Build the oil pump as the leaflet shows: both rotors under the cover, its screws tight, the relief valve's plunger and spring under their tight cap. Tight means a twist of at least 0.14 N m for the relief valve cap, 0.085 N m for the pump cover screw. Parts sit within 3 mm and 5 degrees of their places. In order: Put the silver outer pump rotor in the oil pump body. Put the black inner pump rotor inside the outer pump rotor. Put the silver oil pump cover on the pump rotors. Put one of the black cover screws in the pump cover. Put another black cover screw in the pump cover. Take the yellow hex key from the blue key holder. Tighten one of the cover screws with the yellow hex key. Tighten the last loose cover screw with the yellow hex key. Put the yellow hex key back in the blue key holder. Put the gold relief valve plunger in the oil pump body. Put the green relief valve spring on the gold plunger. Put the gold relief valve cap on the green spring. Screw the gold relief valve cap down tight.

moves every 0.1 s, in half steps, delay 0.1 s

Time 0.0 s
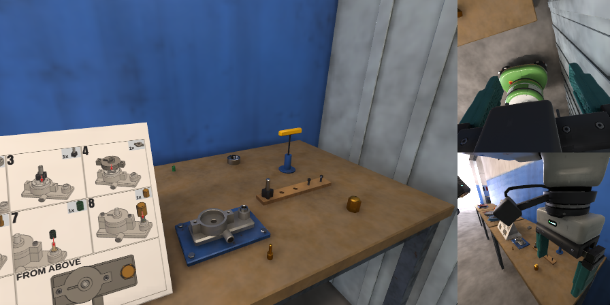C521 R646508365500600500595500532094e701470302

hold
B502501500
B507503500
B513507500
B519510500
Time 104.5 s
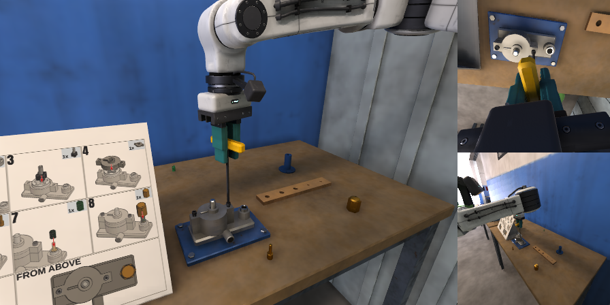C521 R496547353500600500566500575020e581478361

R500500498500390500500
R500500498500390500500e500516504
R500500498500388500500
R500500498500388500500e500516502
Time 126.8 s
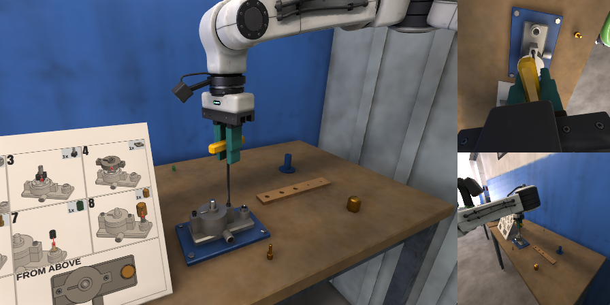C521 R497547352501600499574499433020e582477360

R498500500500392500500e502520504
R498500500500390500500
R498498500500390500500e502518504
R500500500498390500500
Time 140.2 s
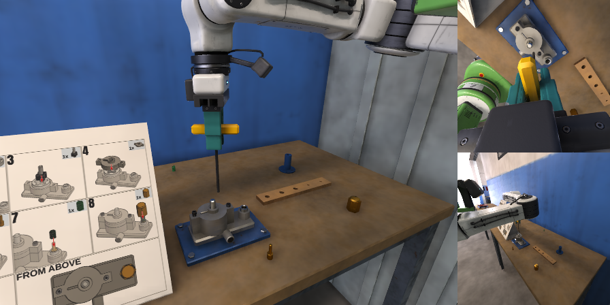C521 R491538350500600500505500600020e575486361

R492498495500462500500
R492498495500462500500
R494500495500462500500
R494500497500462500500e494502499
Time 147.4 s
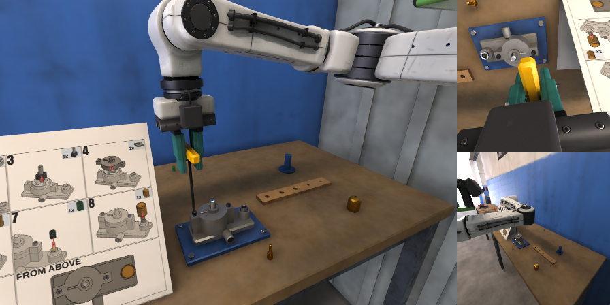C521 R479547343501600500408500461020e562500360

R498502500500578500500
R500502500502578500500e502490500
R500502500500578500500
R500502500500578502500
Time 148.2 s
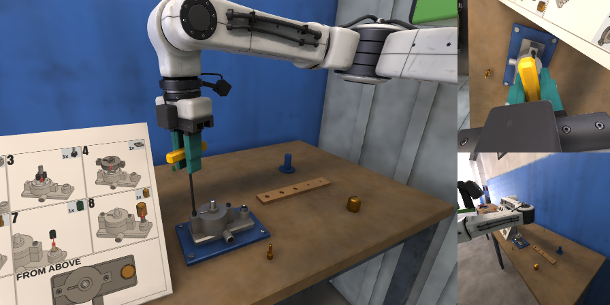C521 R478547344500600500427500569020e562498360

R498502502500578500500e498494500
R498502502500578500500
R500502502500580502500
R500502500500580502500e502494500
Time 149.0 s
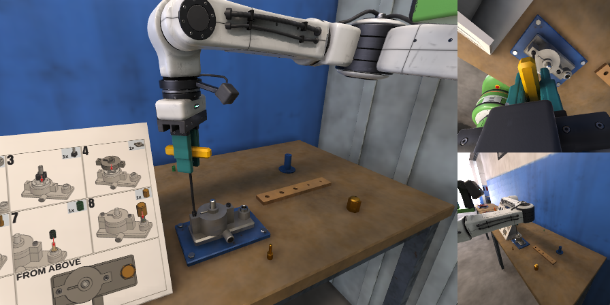C521 R478547344501600499534500594020e562496360

R500502500502578500500
R502502500500578502500
R502502500500578502500e506492501
R500502500500578500500
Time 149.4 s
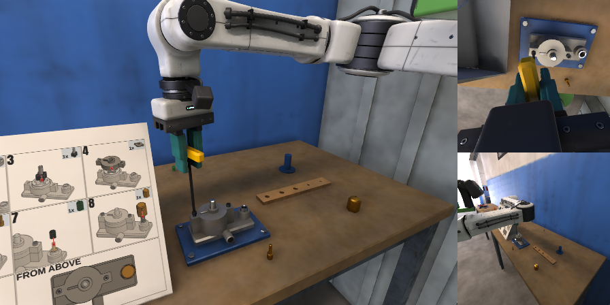C521 R478547345501600500580500560020e562495360

R500502500500578500500
R502500500500578500500
R502500500500578500500e504492500
R502500500500578500500
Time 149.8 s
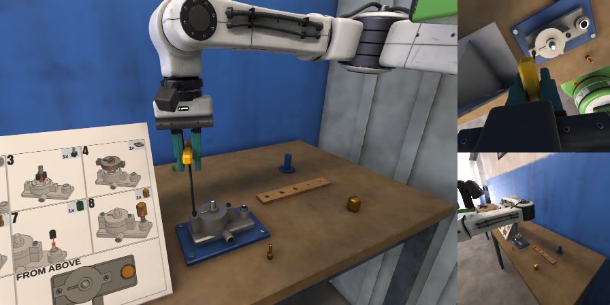C521 R479548345500600500600500506020e563494360

R502500498500578500500
R500500498500578500500e502490500
R500500498500576500500
R500500498500562500500
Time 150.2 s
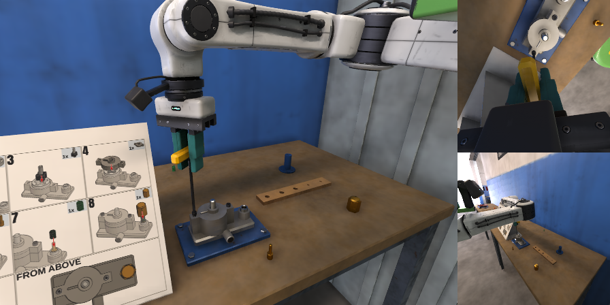C521 R479548345500600500587500451020e563492360

R500500500500544500500
R500500500500524500500
hold
hold
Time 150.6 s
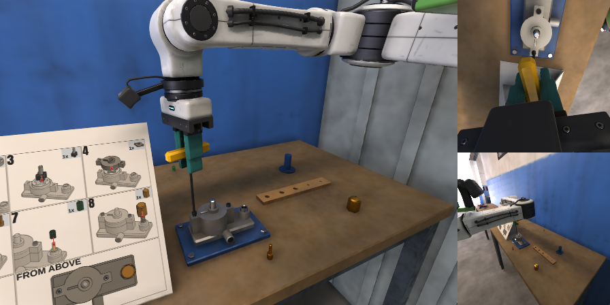C521 R479548344501600500565499424020e563491360

R500496500
R500492500
R500490500
R500492500500498502500
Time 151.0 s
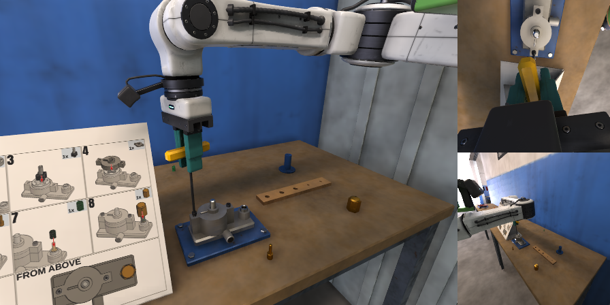C521 R479547344501600500565499424020e563491360

R500498500500478500500e500498500
R500500500500452500500
R498500500500424500500
R498500500500402500500e498508500
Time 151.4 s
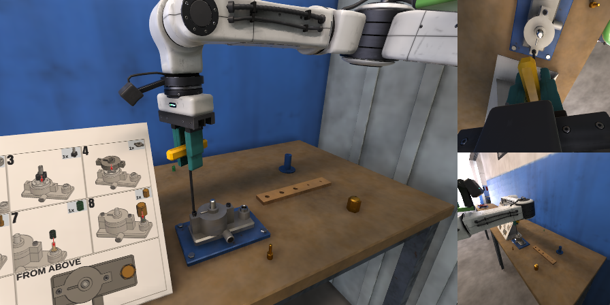C521 R479546344500600500581500442020e563491360

R496498500500392500500
R498498500498390500500
R498500500498390500500e498510500
R498500500500390500500
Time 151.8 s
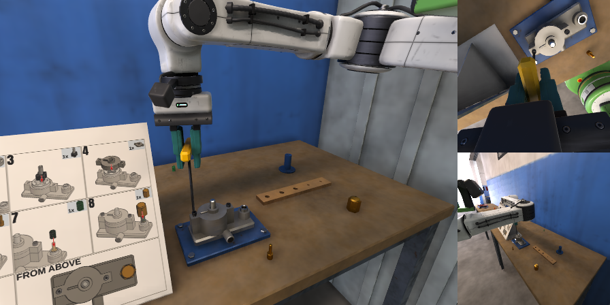C521 R478546345500600499599500517020e563493360

R498498500500390500500
R498500500500388500500e496508500
R500500498500388500500
R500500498500390500500e498506500
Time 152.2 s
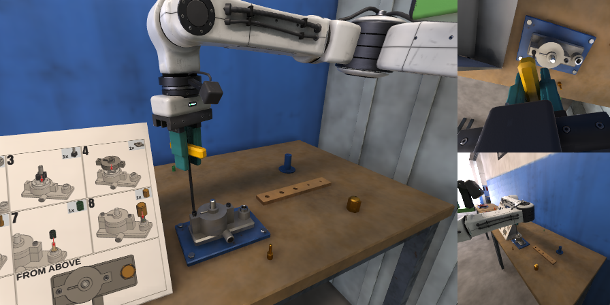C521 R478546345501600500555500584020e562495360

R500500498500390502500
R500500498500390500500e498508500
R500500498500388500500
R500498498500388500500e498504500
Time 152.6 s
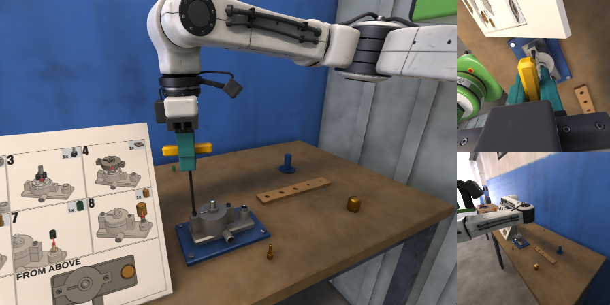C521 R478546344501600500477500597020e562497360

R502498498500390500500
R502500498500390500500e500504500
R502500498498388500500
R502498500500388500500e502504502
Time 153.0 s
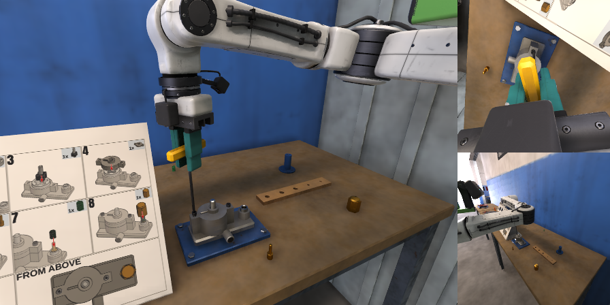C521 R478546344501600500413501550020e562499360

R502500500500390502500
R502500500500390502500
R502502500500390500500
R502496500500388500500
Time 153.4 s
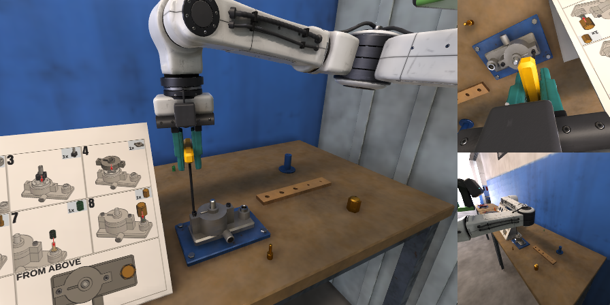C521 R479546344500600500404500471020e562501360

R502498500500388500500e500498502
R502500500500394500500
R502500500500412500500
R500500502500436500500e500500502
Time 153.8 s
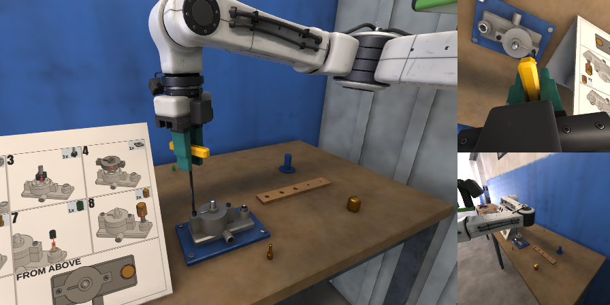C521 R479546344500600500453500411020e562502360

R500500500500466500500
R500498500500488500500
R500498500
hold
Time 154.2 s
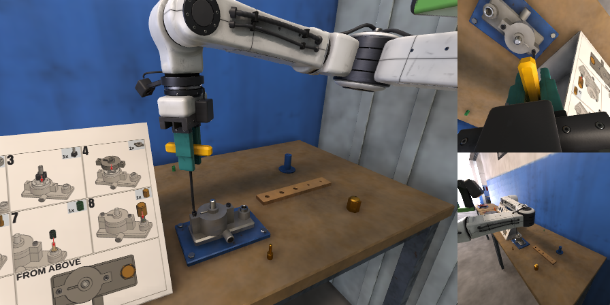C521 R479546344500600500474500403020e562502360

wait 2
R502502500
R502504498
R500506498
R500506500
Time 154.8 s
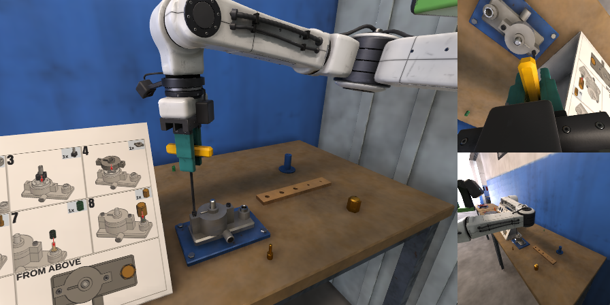C521 R479547344500600500474500403020e562502360

R500506500498502500500
R500502500498518500500
R500502498500538500500
R498502498500562500500e500496500
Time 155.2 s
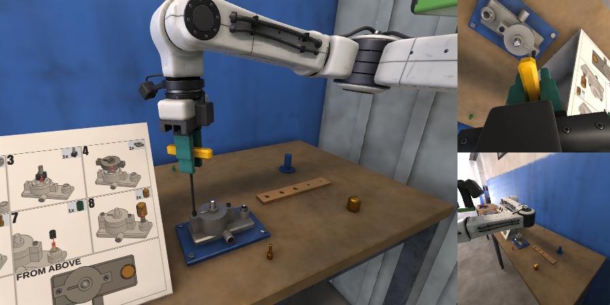C521 R479548344500600499465500406020e562503360

R498502498500580500500
R498502498500588500500
R498502498500590500500e500496502
R498502498500590500500
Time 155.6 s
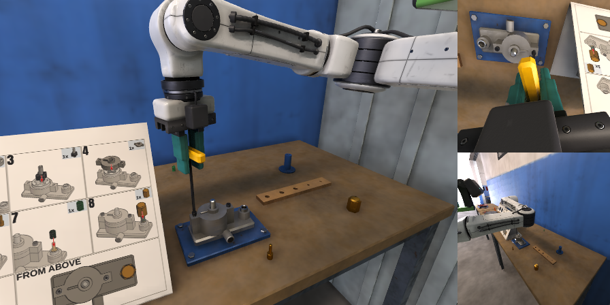C521 R479548343500600500420500441020e562502360

R498502500500590500500
R498502500500590500500e498496500
R498502500500590500500
R500502500500590500500
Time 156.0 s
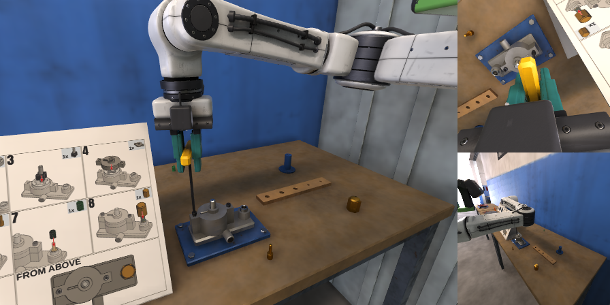C521 R478548343500600500400500503020e562501360

R500502500500590500500e502496500
R500502500500590500500
R498502500500590500500
R498502502500590498500
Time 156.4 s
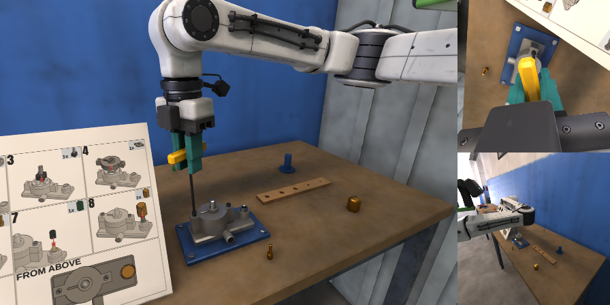C521 R478548344500600500423500564020e562500360

R500502502500590498500
R500502502500590500500e502488500
R500502500500590500500
R500500500500590500500
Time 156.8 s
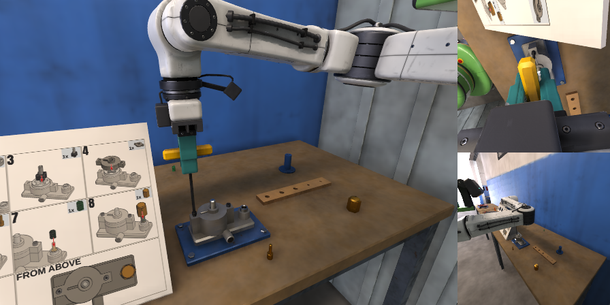C521 R478548344500600500479500598020e562500360

R500500500500588500500e502494500
R502500502500588500500
R500502502500590500500
R502502502500590500500e502494500
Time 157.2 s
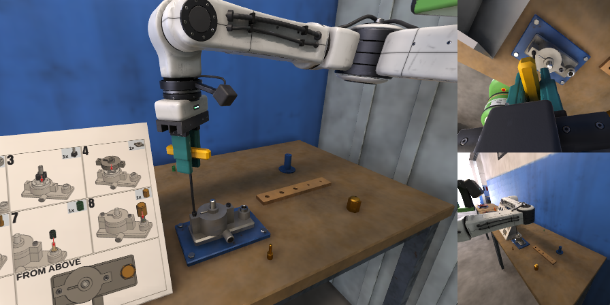C521 R478548344500600500544500590020e562498360

R502502500500590500500
R502502500500590500500
R500502500500590498500e502492500
R500502500500590498500
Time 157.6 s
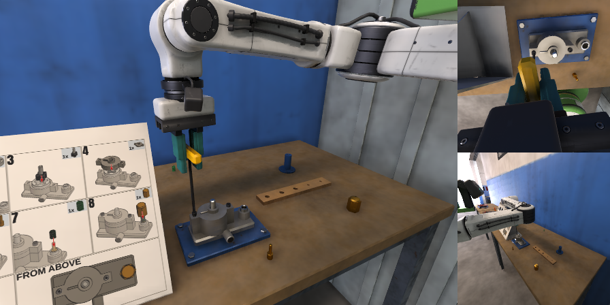C521 R479548345500600500590500544020e563498360

R502502500500590500500
R502502500500590500500e504494500
R502500500500590500500
R502500498500590500500
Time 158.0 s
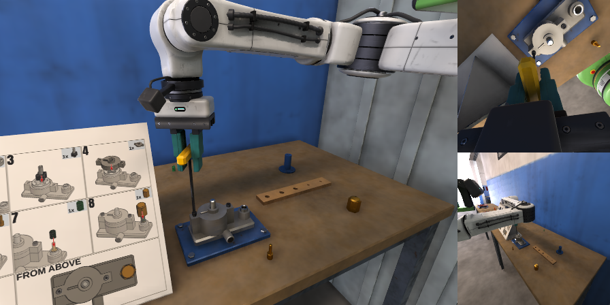C521 R479548345500600500598499479020e563496360

R502500498500586500500e504492500
R502500498500572500500
R500500498500552500500
R500500500500528500500
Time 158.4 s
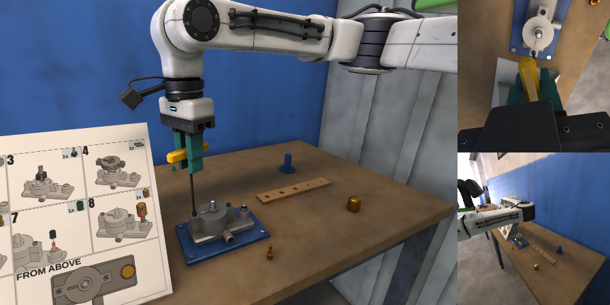C521 R479548344500600500570500429020e563494360

R500500500
hold
hold
R500496500
R500492500
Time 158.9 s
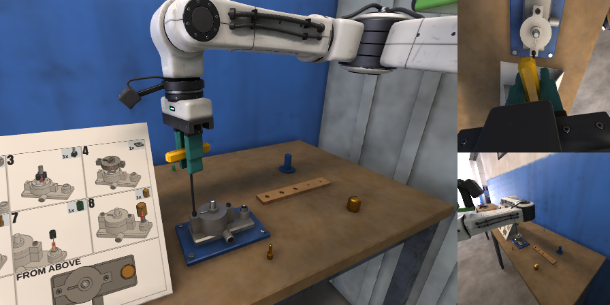C521 R479548344500600500565500424020e563494360

R500490500
R500492500500496500500
R500498500500478500500
R500500500500454500500
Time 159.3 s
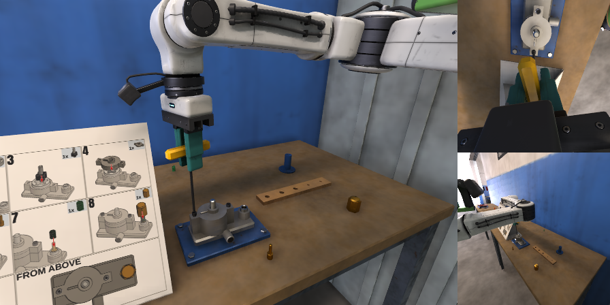C521 R479546344500600500567500426020e563494360

R498500500500424500500e500504500
R498500500498402500500
R498500500498392500500e498506500
R498500500500390500500
